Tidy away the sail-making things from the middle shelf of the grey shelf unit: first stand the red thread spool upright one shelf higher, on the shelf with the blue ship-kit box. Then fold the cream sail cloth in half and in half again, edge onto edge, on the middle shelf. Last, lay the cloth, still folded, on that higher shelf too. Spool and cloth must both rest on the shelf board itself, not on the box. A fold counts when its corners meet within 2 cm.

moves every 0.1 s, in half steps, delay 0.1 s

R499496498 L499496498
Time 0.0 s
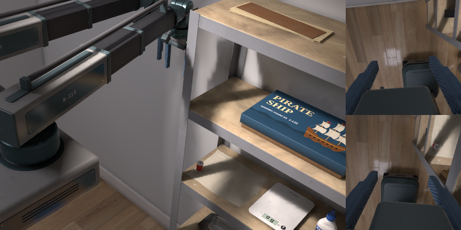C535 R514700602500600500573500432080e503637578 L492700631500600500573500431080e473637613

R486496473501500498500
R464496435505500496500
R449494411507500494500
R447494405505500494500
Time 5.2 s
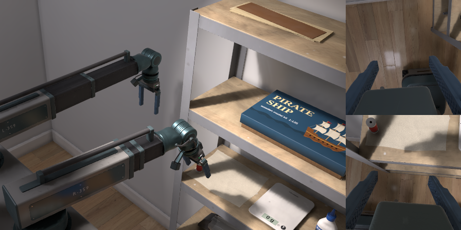C535 R538760532530590533573500432080e500702495 L492766631500600500573500431080e474702613

R499522498e498526499 L499524498e500526500
R499510498e500514500 L499510498e500514500
hold
hold
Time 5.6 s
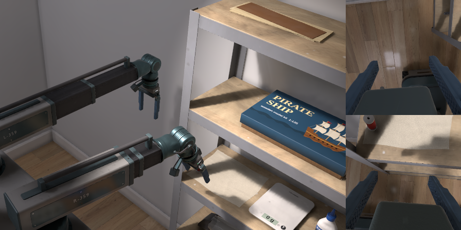C535 R538765532531589534573500432080e499709494 L492772631500600500573500431080e474709613

hold
R498502499 L498500501
R498512499e501514502 L498510501e501514502
R500524500e501528502 L498524499e500528500
R500536500e501538504 L499536498e500538500
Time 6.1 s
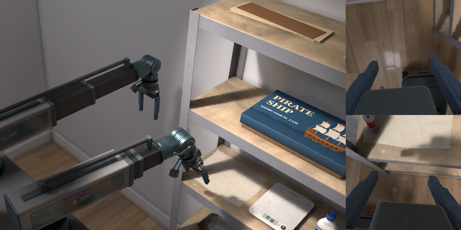C535 R538767532531589533573500432080e499710494 L492773631500600500573500431080e474710613

R499548498e504544505 L499546498e500544500
R498556499e507546508 L499556498e500546500
R498554499e504544507 L499554498e500544500
R498550499e501544504 L498552501e500544500
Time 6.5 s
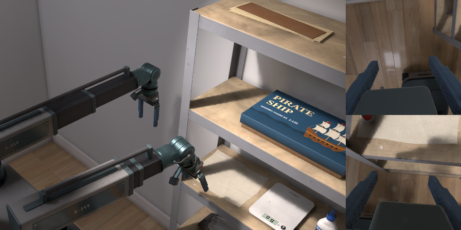C535 R538777532530590532573500432080e500719495 L492783631500600500573500431080e473719613

R499550498e501544502 L498554501e500544500
R499550498e501544502 L498552499e500544500
R499550498e501544504 L499554498e500544500
R498550499e501544502 L499554498e500544500
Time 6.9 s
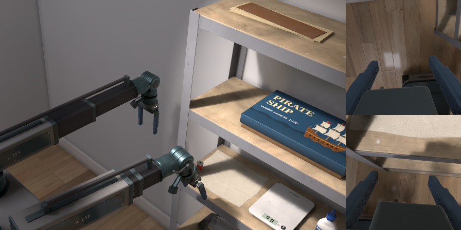C535 R538787532530590532573500432080e500729495 L492793631500600500573500431080e473729613

R498552501e501544504 L499556498e500544500
R500552500e501544504 L499554498e500544500
R499550498e501544502 L498552501e500544500
R499546498e498544499 L498550501e500544500
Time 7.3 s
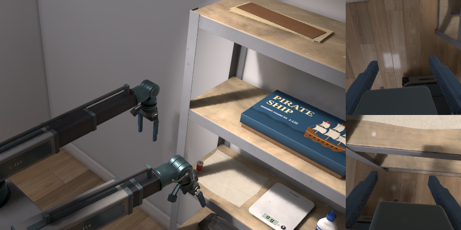C535 R538797532530590532573500432080e500739495 L492803631500600500573500431080e474739613

R498538499e494544495 L498540499e500544500
R498524499e495530497 L499526498e500530500
hold
hold
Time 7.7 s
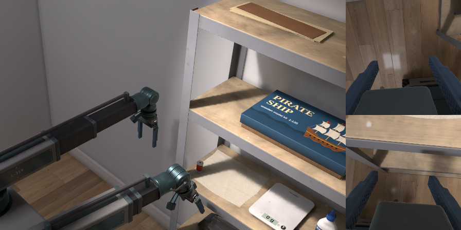C535 R538804532531589533573500432080e499748494 L492811631500600500573500431080e473748613

hold
hold
R500494500501500498500
R506484507510494491500
R513470515518486484500
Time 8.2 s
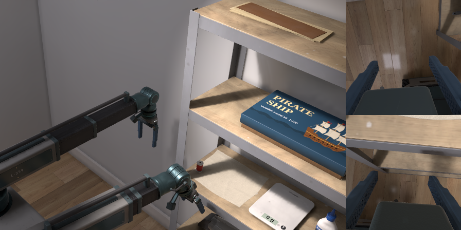C535 R538803532531589534573500432080e499748494 L492811631500600500573500431080e474748613

R514462519523484481500
R514460521524482483500
R515462523521478486500
R517466528517474489493
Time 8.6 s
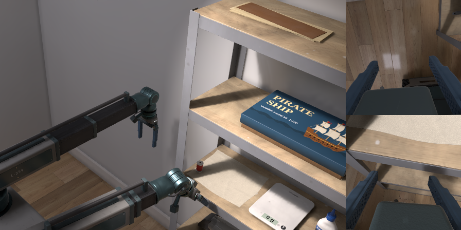C535 R541797536537578550581500441080e498748489 L492811631500600500573500431080e474748613

R518474532514470492500
R518484532509466495488
R518490532504466499500
R516496533502466499486
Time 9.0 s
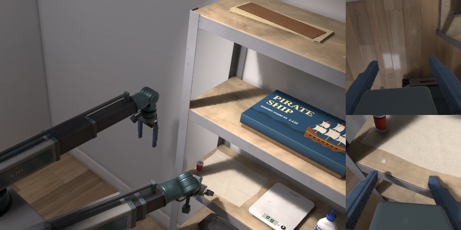C535 R545792542528571565592500460074e506748487 L492811631500600500573500431080e474748613

R514498533500464500500
R513500536498464501500
R509500539498466501500
R506500540498466501500
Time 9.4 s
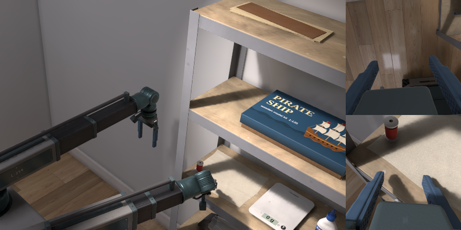C535 R549792550511571570599500485060e520748492 L492811631500600500573500431080e474748613

R500502544496466499500
R495504547496466499500
R492504550496466499500
R491502547496468499500
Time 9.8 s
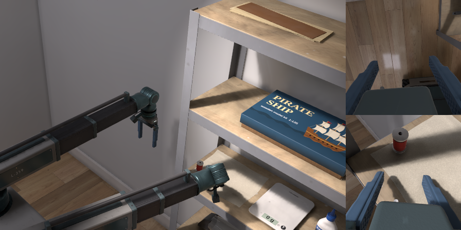C535 R549793560493572569599500511060e532748503 L492811631500600500573500431080e474748613

R494500529498480501500
hold
hold
R499496498500500500500
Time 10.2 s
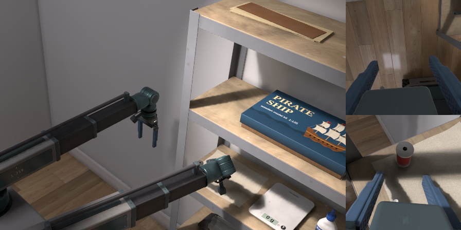C535 R548794566482574565597500526060e538748511 L492811631500600500573500431080e474748613

R499498502
R493498519
R488498537498500499500
R486500546
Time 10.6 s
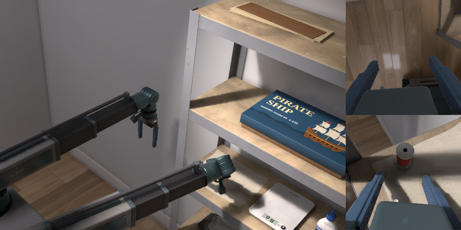C535 R548794568482574565597500526060e538748512 L492811631500600500573500431080e473748613

R484500546
R484498544498500499500
R485498542
R491498526
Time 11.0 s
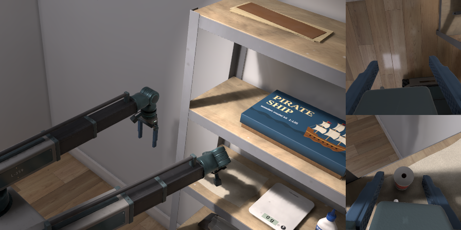C535 R545795578483575564596500526060e536748522 L492811631500600500573500431080e474748613

hold
hold
hold
hold
R498496501500500500497
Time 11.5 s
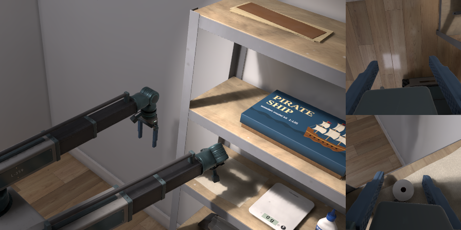C535 R544795581483576563596500526060e535748525 L492811631500600500573500431080e474748613

hold
hold
hold
hold
R499496498500500500497
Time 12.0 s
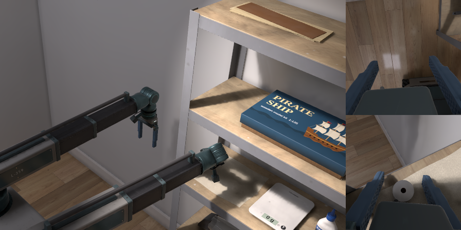C535 R544795582483576563596500526057e535748525 L492811631500600500573500431080e473748613

hold
R499496498500500500497
hold
R498496499500500500497
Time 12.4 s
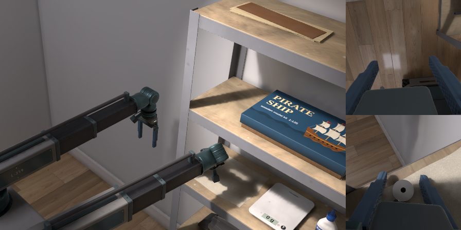C535 R544795581483576563596500526051e535748525 L492811631500600500573500431080e473748613

hold
R498496499500500500497
hold
R500496500500500500497
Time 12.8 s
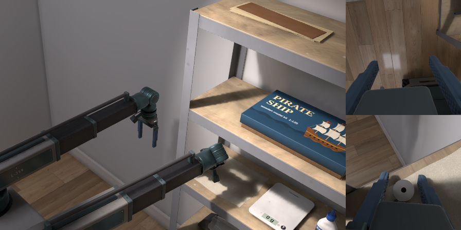C535 R544795581483576563597500526045e535748525 L492811631500600500573500431080e473748613

hold
R499496498500500500497
hold
R498496499500500500497
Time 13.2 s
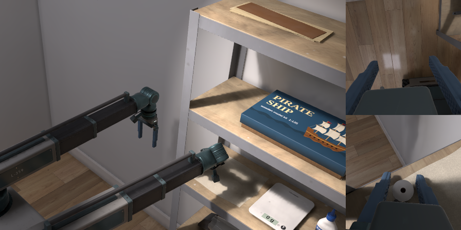C535 R544795581483576563597500526039e535748525 L492811631500600500573500431080e473748613

hold
R500496500500500500497
hold
R499496498500500500497
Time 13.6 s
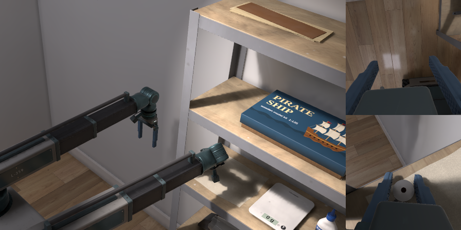C535 R544795582483576563597500526033e535748525 L492811631500600500573500431080e473748613

hold
R498496499500500500497
hold
R498496499502500499497
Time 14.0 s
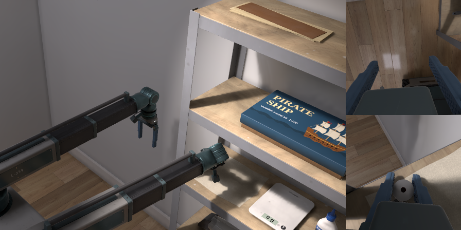C535 R544795581483576563597500526028e535748525 L492811631500600500573500431080e473748613

hold
R499496498500500500497
R502486491506502500500
R506468477518506505497
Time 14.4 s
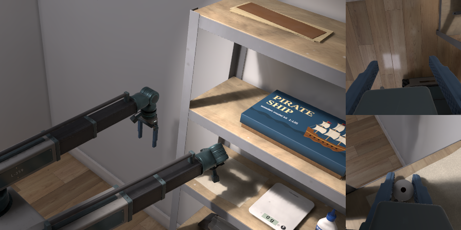C535 R544795581483576563596500526027e535748525 L492811631500600500573500431080e473748613

R512464457520514505500
R519476436513524502500
R521490423504532501500
R524496418500536500500
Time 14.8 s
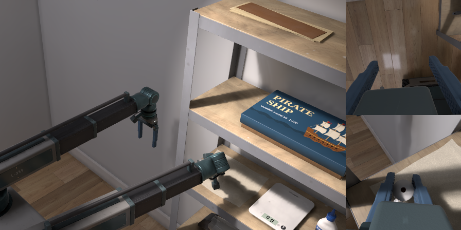C535 R546790573488567573599500516027e533748512 L492811631500600500573500431080e473748613

R518496420500536500500
R508496422500536500500
R497498426499536498500
R482496432499536498500
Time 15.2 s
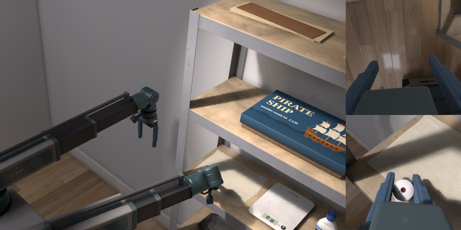C535 R550790555508567574599501489027e524748495 L492811631500600500573500431080e473748613

R471496436500536500500
R464498440500536500500
R462498440500536500500
R460496441499536498500
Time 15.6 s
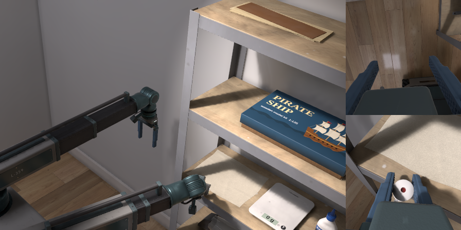C535 R545790541527567569593500463027e506748485 L492811631500600500573500431080e474748613

R469498453499528498500
R485498477500514500500
hold
R500498500
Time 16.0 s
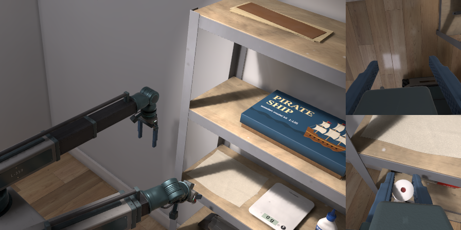C535 R539790532540567562584500445027e492748479 L492811631500600500573500431080e474748613

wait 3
R498498499
hold
hold
R498496499
hold
hold
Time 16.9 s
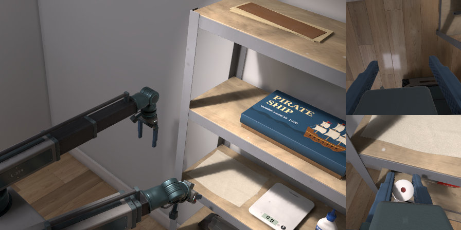C535 R539790532540567562584500445027e492748479 L492811631500600500573500431080e474748613

R499494498 L500492500
R499488498e500490500 L498486499e500490500
R498480499e500482500 L498478499e500482500
R498472499e500474500 L498470499e500474500
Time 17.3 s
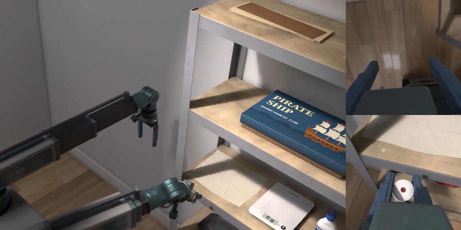C535 R539789532540567562584500445027e492747479 L492810631500600500573500431080e474747613

R498464501e500468500 L500464500e500468500
R500458500e500462500 L500456500e500462500
R499450498e499458498 L499450498e500458500
R499444498e497456497 L498444499e500456500
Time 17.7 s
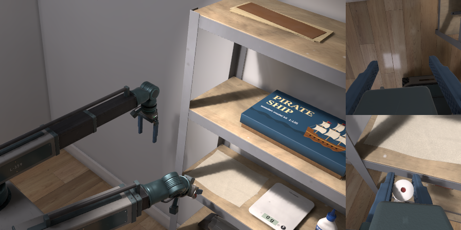C535 R539782532540567562584500445027e492740479 L492803631500600500573500431080e474740613

R498440499e496456495 L498438499e500456500
R498442499e497456497 L500440500e500456500
R499444498e499456498 L499438498e500456500
R500444500e500456500 L499438498e500456500
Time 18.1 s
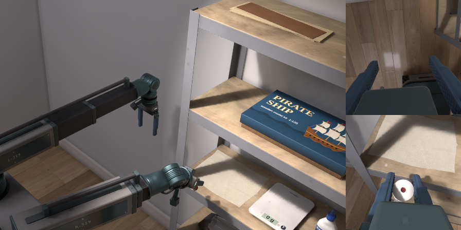C535 R539771532541566563584500446027e492730478 L492793631500600500573500431080e474730613

R498446501e500456500 L498438499e500456500
R498448499e500456500 L498440501e500456500
R499448498e500456500 L498440501e500456500
R499448498e500456500 L499440498e500456500
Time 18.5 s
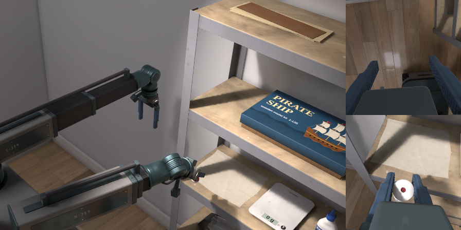C535 R539761532541566563584500445027e492720478 L492783631500600500573500431080e473720613

R498448499e500456500 L499440498e500456500
R498446499e500456500 L499440498e500456500
R498446499e500456500 L498440499e500456500
R499446498e500456500 L498438499e500456500
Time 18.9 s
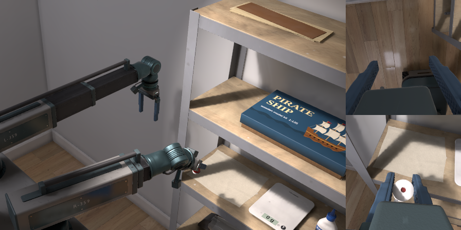C535 R539751532541566563584500445027e492710478 L492773631500600500573500431080e474710613

R500444500e500456500 L498438499e500456500
R500446500e500456500 L500438500e500456500
R498446499e500456500 L500438500e501456502
R498446499e499456498 L499438498e500456500
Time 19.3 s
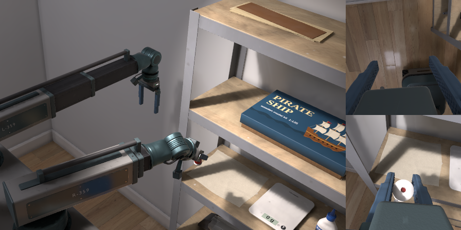C535 R539741532541566563584500445027e492700478 L492763631500600500573500431080e474700613

R498446499e500456500 L498438499e500456500
R498446499e500456500 L498438499e500456500
R498448499e500456500 L498440499e500456500
R499446498e500456500 L499438498e500456500
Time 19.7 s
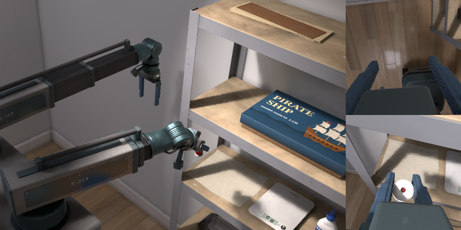C535 R539731532541566563584500445027e492690478 L492753631500600500573500431080e473690613

R499446498e500456500 L499438498e500456500
R498446499e500456500 L499440498e500456500
R498448499e500456500 L498440499e500456500
R498448499e501456502 L498440499e500456500
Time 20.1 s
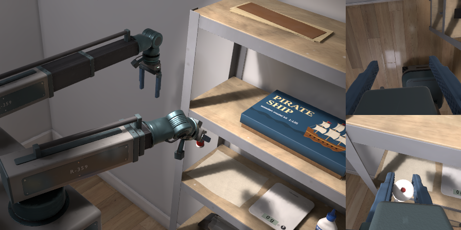C535 R539721532541566563584500445027e492680478 L492743631500600500573500431080e474680613

R499446498e500456500 L498440501e500456500
R499446498e500456500 L498440501e501456502
R498448499e501456502 L498442499e500456500
R498454499e503456503 L499446498e500456500
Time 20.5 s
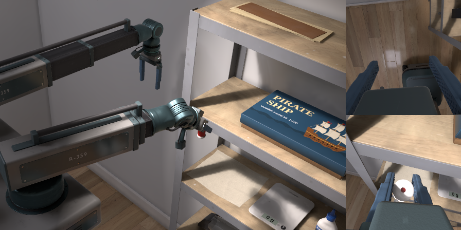C535 R539711532541566563584500445027e492670478 L492733631500600500573500431080e473670613

R498462499e504458505 L499454498e500458500
R500470500e503470503 L499466498e500470500
R500480500e502482501 L498478499e500482500
R498490499e500492500 L498488499e500492500
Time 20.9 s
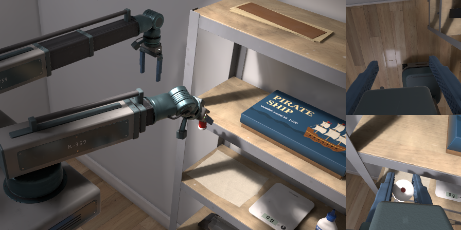C535 R539704532540567562584500445027e492661479 L492724631500600500573500431080e474661613

hold
hold
hold
R528498531500502500500
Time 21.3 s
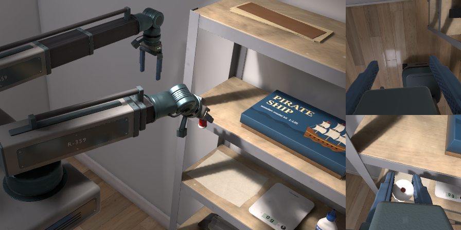C535 R539703532540567562584500445027e492660479 L492723631500600500573500431080e473660613

R558498562500506500500
R573498579500506500500 L500498500
R570498575500506500500
R567498572500508500500
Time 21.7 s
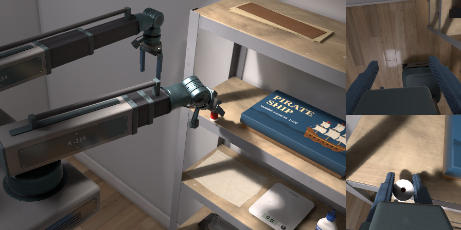C535 R551703545542568560582500443027e502660490 L492723631500600500573500431080e474660613

R568498574500508500500
R568498576500506500500
R570498575500506500500
R568498574500506500500
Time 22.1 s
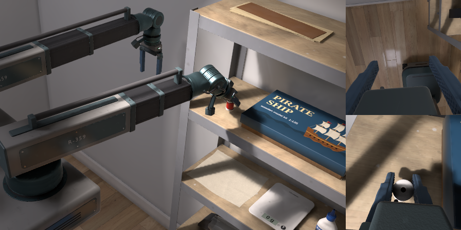C535 R567703562545569557579500438027e517660507 L492723631500600500573500431080e473660613

R568496574500506500500
R567496572500508500500
R567498572500508500500
R565498573498506501500
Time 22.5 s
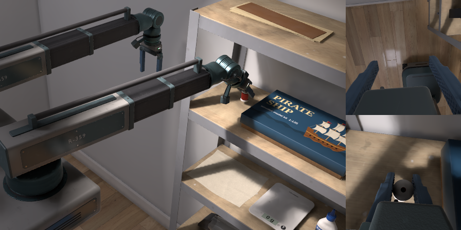C535 R582704578547569555575500434027e531660524 L492723631500600500573500431080e473660613

R562502567496504501500
R542512544492504507500
R521518521488502510500
R504512505492500507500
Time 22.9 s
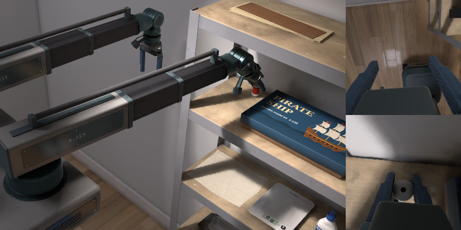C535 R593707590546573550573500432027e545660540 L492723631500600500573500431080e473660613

R498502501497500503500
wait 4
R499494498500500500531
hold
hold
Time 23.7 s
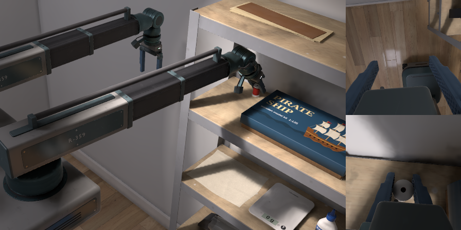C535 R594708591545576548573500432027e547660543 L492723631500600500573500431080e473660613

hold
hold
hold
hold
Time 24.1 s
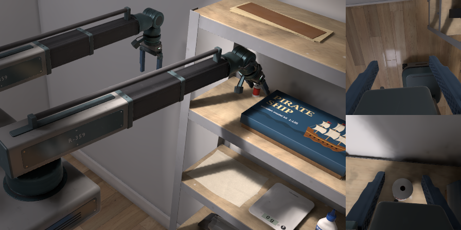C535 R594708591545575548573500432058e547660543 L492723631500600500573500431080e473660613

hold
R483492484502500499500
R458488456503500497500
R439486435505500494500
R432486424505498496500
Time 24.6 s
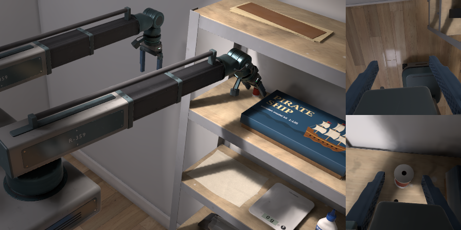C535 R588707585546574549573500432058e543660539 L492723631500600500573500431080e473660613

R429488423503496497500
R429490421503496497500
R427490421503496497500
R425492422
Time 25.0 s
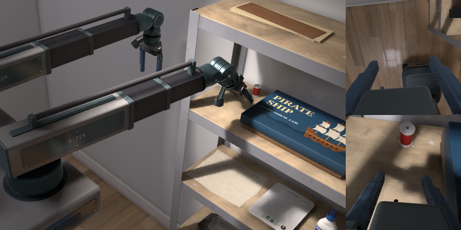C535 R573705568547571552575500434058e527660521 L492723631500600500573500431080e473660613

R424492420502496499500
R426492420504496499500
R426492420501496498500
R427492421501496498500
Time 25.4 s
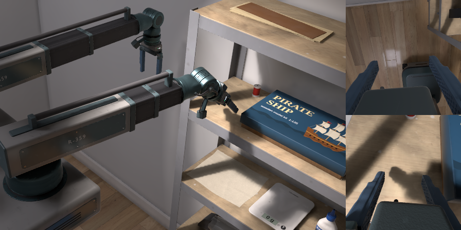C535 R557704551546570555577500436058e510660503 L492723631500600500573500431080e473660613

R427492421503496497500
R427492421504496499500
R440494438502496499500
R473496471
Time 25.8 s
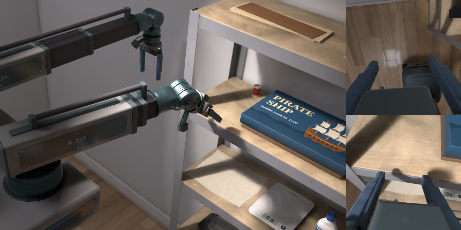C535 R541703535545568558579500438058e494660485 L492723631500600500573500431080e474660613

R494498493
hold
hold
R498498499 L497498497
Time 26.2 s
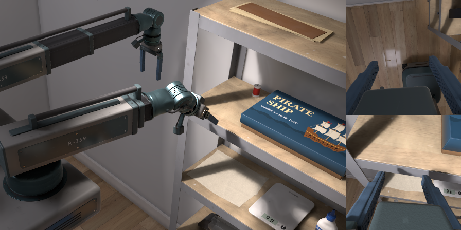C535 R540703533545568558579500438058e491660482 L492723631500600500573500431080e474660613

R498504499 L498504499
R499512498e500514500 L498512499e500514500
R499518498e500522500 L499518498e500522500
R499526498e500528500 L499526498e500528500
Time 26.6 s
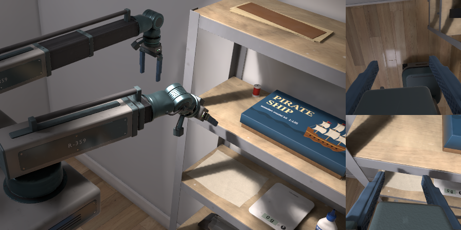C535 R540705533545568558579500438058e491662482 L492725631500600500573500431080e473662613

R498534499e500536500 L499534498e500536500
R498540499e501542502 L498540499e500542500
R498546499e501544504 L498546499e500544500
R498552499e504544505 L498552499e500544500
